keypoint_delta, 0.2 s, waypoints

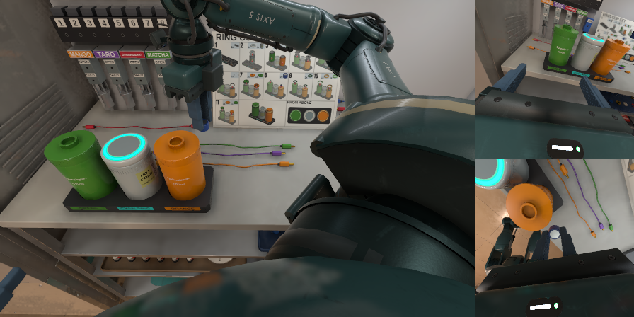R -71 260 363, 1 100 0, 44 0 90, 22. L -384 350 97, 1 18 98, 100 0 -1, 105. Base. Head -48 46. Camera 476, 0 72 70, 100 0 0

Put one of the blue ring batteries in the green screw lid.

R436495495502500511494500493 L500500500 B500500500 E500500
